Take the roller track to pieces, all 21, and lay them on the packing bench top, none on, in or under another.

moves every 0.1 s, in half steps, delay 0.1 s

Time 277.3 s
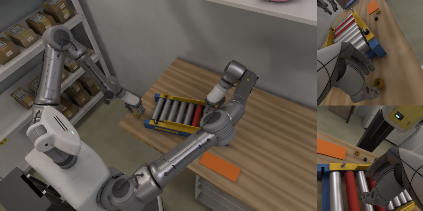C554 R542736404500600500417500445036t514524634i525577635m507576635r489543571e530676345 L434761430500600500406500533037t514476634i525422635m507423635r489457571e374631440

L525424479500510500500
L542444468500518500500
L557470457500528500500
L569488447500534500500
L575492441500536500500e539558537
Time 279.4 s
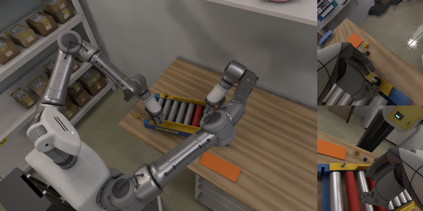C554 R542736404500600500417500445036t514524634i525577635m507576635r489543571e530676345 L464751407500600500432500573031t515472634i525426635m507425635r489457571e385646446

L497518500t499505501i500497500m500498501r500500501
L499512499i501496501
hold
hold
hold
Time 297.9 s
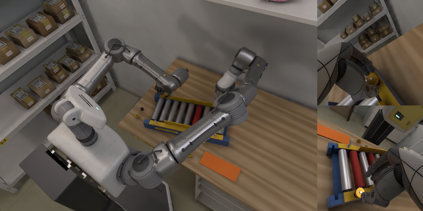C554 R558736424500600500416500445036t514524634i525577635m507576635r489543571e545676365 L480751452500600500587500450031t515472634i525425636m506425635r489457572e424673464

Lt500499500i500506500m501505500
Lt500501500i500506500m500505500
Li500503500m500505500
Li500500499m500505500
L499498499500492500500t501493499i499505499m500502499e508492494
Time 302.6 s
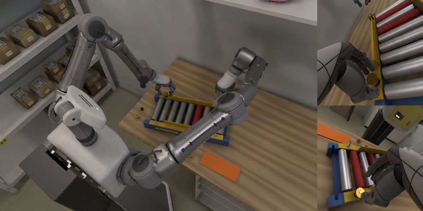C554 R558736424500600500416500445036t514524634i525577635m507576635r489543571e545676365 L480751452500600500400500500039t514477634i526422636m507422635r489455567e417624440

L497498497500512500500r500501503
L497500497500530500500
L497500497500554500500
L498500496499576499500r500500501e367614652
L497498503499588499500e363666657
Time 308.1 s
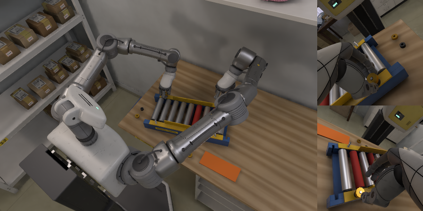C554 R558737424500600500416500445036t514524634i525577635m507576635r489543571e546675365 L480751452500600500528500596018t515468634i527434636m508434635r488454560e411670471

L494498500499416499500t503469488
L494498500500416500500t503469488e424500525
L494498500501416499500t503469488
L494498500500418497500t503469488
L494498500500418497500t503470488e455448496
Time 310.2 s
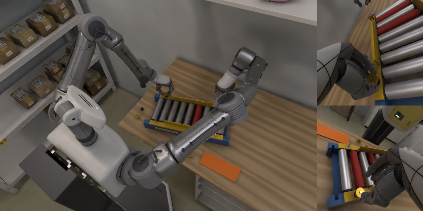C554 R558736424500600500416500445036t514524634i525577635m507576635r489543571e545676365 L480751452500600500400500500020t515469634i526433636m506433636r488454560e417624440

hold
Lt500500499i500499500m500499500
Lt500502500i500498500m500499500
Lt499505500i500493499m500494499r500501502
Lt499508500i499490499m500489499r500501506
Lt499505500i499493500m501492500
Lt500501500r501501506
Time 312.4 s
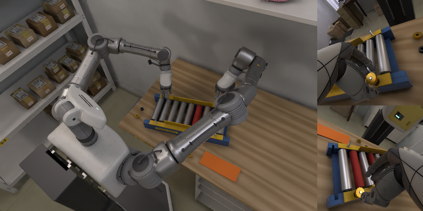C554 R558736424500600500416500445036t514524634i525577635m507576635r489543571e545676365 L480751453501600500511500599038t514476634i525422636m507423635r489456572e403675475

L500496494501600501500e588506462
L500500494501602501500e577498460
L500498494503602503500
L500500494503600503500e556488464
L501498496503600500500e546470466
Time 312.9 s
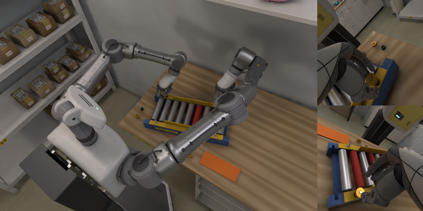C554 R558737424500600500416500445036t514524634i525577635m507576635r489543571e545675365 L480751452501600499585500552038t514476634i525422636m507423635r489456572e421677467

L498498496503602500500
L496500496503602500500e514486488
L497498497501588501500e507478490
L497498497501568501500e499492499
L497498497503542500500e493516507
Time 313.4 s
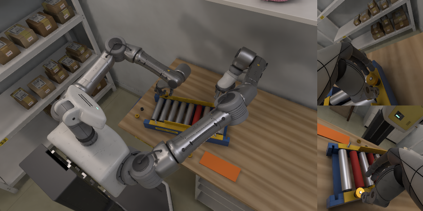C554 R558736424500600500416500445036t514524634i525577635m507576635r489543571e545675365 L480751452500600499594500467038t514476634i525422636m507423635r489456572e426670462

L496500499501518499500
hold
L499498499
Lt500501500i500501500
Lt500497500i500504500m500504500
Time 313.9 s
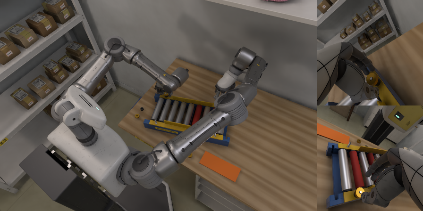C554 R558736424500600500416500445036t514524634i525577635m507576635r489543571e545676365 L480751452500600500586500450038t514476634i525422636m507423635r489456572e425672464

L499496499t501496500i500505500m500505500
L500496497i500505500m500505500
Lt500497501i500505500m500505500
Lt500497501i500505500m500505500
Lt501496500i500501500m500502500
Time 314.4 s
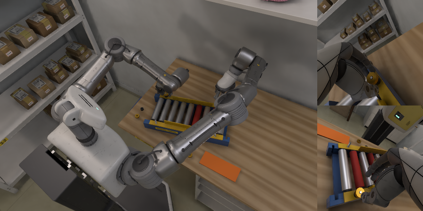C554 R558736424500600500416500445036t514524634i525577635m507576635r489543571e545676365 L481751452500600500586500450028t515472634i525428636m507429635r489456572e425672463

Lt501494500m500500499
Lt501495500
L499500499500490500500t500499500i500502500m500501500e508494494
L496500499500472500500t501489497i499509498m500508498r500500498e515482487
L496498499500450500500t502477492i498514496m499513496r500500497
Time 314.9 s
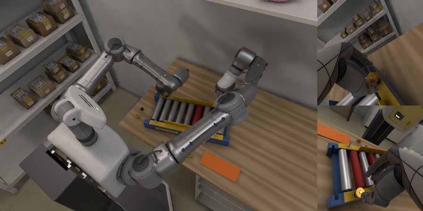C554 R558736424500600500416500445036t514524634i525577635m507576635r489543571e545675365 L480751452500600500589500454022t515468635i526429636m507429636r489456571e426669462

L497498500500432500500t503470487i498517494m499516493r500500497
L497498500499422499500t503470488m499514494r500500497e507514498
L496498499500418500500t503470488i497517495m500515494r500500497
L496498499500416500500t503470488i496516495r500500497e495512506
L496498499499416499500t503469487r500499497
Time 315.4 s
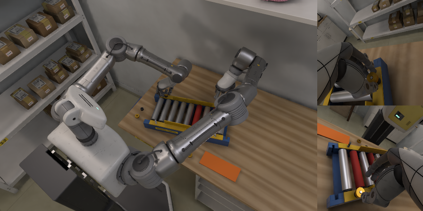C554 R558736424500600500416500445036t514524634i525577635m507576635r489543571e545676365 L480751452500600501598500519018t516467634i527431636m507433635r489456566e426671462

L496498499499418499500t503469487r500499497
L496498499499418499500t503469487r500499497
L497498497499418499500t503468487m499513494r500499497
L496498499499418499500t503468487e456502527
L497498497499418499500t503468487r500499498
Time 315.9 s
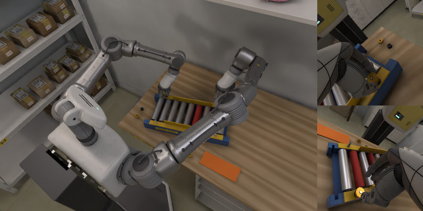C554 R558736424500600500416500445036t514524634i525577635m507576635r489543571e545676365 L480751452500600501564500577019t516467634i525432636m507433635r489455562e419672467

L497498497499418499500t503468487r500499499e444488524
L497498497499418499500t503468487
L497498497500418497500t503468487
L496498496500416497500t503468487
L496500496500416497500t503468487e430486516
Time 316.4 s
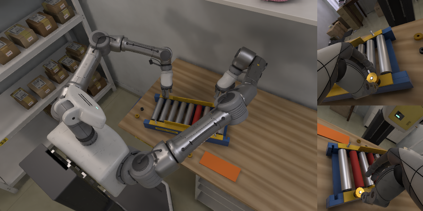C554 R558736425500600500416500445036t514524634i525577635m507576635r489543571e546675365 L480751452499600500494500600019t516467634i525432636m507433635r489454560e403668474

L497500494500418497500t503468487
L497498494500418497500t503468487
L498500493501418499500t503468487e486418474
L500500492501418499500t503468487e531384444
L500500489500420500500t503468487m500512495
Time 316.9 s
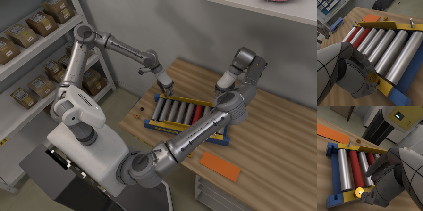C554 R557736425500600500416500445036t514524634i525577635m507576635r489543571e545676365 L480751452499600500421499561019t516468634i525432635m507433634r489454560e392647469

L498500490500420500500t503467487i498514495
L498498493503428500500t503467487e632396363
L498498496506444500500t504467487i498514495m499513494
L498498496506466500500t504467487i498514495
Lt504467487
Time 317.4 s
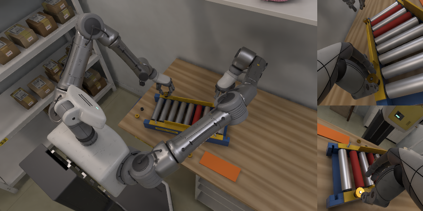C554 R558736424500600500416500445036t514524634i525577635m507576635r489543571e545675365 L480751452500600499400500506019t515469634i525434635m507434634r489454560e413625445

L498500496501498501500t504467487
Lt504467487
Lt503469488m500512495
Lt501484496i499507498m500506498
Lt500499500i500499500m499500500
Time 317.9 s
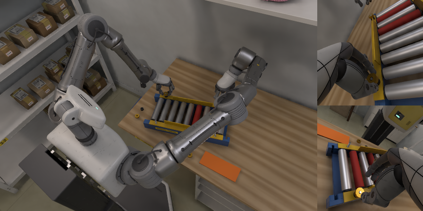C554 R558736424500600500416500445036t514524634i525577635m507576635r489543571e545675365 L480751452500600499400500499018t515468634i525434635m506434634r489454560e417624440

Lt500501500m500499500
Li500499500
Li500499500m500499500
Lt500500499i500498500m500499500
Lt499504499i500495500m500494500r500501501
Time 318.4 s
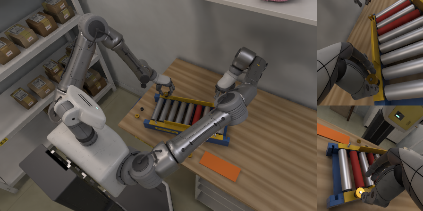C554 R558736424500600500416500445036t514524634i525577635m507576635r489543571e545675365 L480751452500600500400500500023t515472635i526432635m506432635r489454560e418624440

Lt499507499i500492500m500490500r500502505
Lt499505500i500493500m500492500r500501506
Lt500501500r500501506
Lr500501506
hold
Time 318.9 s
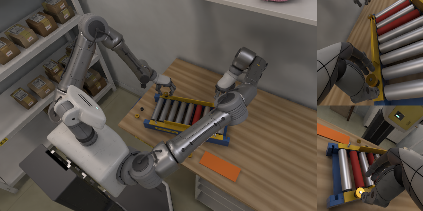C554 R558736424500600500416500445036t514524634i525577635m507576635r489543571e545675365 L480751452500600500400500500038t514477634i526423635m506422635r489456567e418624440

L496498499500514500500
L497498497500534500500r500500501
L497500497499558499500
L497500497499578499500
L496498504501592499500i500499500e365676655
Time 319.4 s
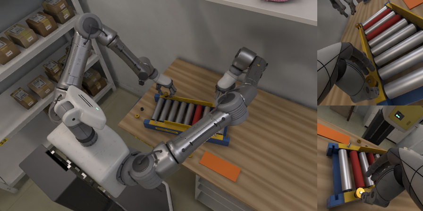C554 R558736424500600500416500445036t514524634i525577635m507576635r489543571e545675365 L481752450499600500405499531037t514476634i525423635m506422635r489456571e408629452

L495494514501596499500e411686614
L495494506497598500500e475658567
L493498493497602500500m502499501e529618530
L500498492497602500500m502497501
L501498496497602500500e585564492
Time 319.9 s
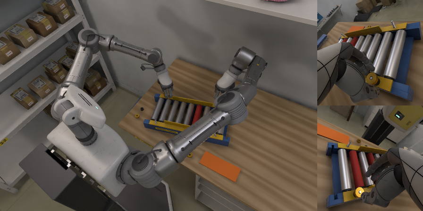C554 R558736424500600500416500445036t514524634i525577635m507576635r489543571e546675365 L480751452500600501464499593038t514476634i525422635m506422635r489456571e392666476

L501500499499602501500
L500500497500602503500m499500500e597532470
L498500496500600503500m499500500
L500498494501600501500e585510462
L500500494501600501500e579498459
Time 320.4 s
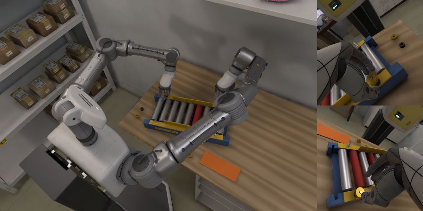C554 R558736424500600500416500445036t514524634i525577635m507576635r489543571e545675365 L480751452501600499552500586038t514476634i525422635m507422635r489456571e411677472

L500498494503602503500
L498498496504602501500e551498469
L500500497503600500500e544476468
L498498496501600501500e532470472
L497496497501602501500
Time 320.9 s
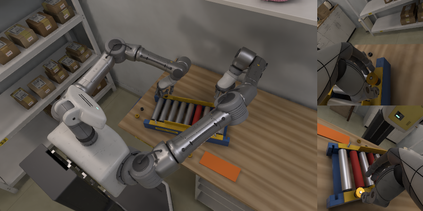C554 R558736424500600500416500445036t514524634i525577635m507576635r489543571e545675365 L480751452501600499599499511038t514476634i525422635m507422635r489456571e425674464

L497498497503590500500e505488494
L497500497503570500500
L497500497503546500500e496508504
hold
hold
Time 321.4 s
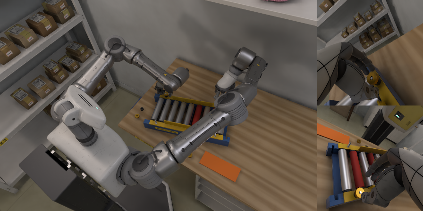C554 R558736424500600500416500445036t514524634i525577635m507576635r489543571e545675365 L480751452500600500587500450038t514476634i525422635m507422635r489456571e425671463

L497498500500500500500
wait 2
Lt500498500i500503500m500503500
Lt501496500i500504500m500505500
Li500504500
Lt500497500i500504500m500505500
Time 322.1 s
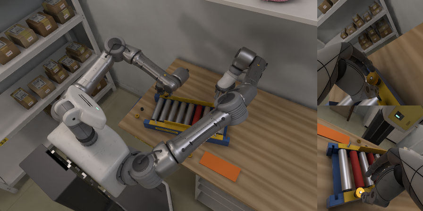C554 R558736424500600500416500445036t514524634i525577635m507576635r489543571e545675365 L480751452500600500586500450032t515474634i525426635m507426635r489456571e425671463

Lt500497500i500504500m500505500
Li500504500m500505500
Lt500497500i500504500m500505500
Lt500497500i500499500m501500500
Lt501496501i500499500m500499500
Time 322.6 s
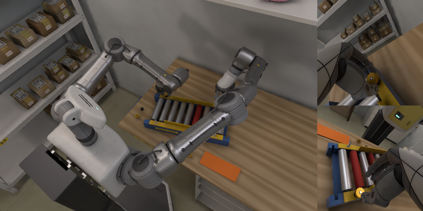C554 R558736424500600500416500445036t514524634i525577635m507576635r489543571e545675365 L480751452500600500586500450023t515470634i526430636m507431636r489456571e425671463

Lt500495499i500504499m500504498
Lt501484495i499511497m499511496r500500498
Lt502474490i498516495m499516493r500500497
L499498499500492500500t503472489i497515495m499516493r500500497e507496496
L499498499500474500500t503471489i497515495m500516493r500500497e514482485
L499498499501454499500t503472489r500500497
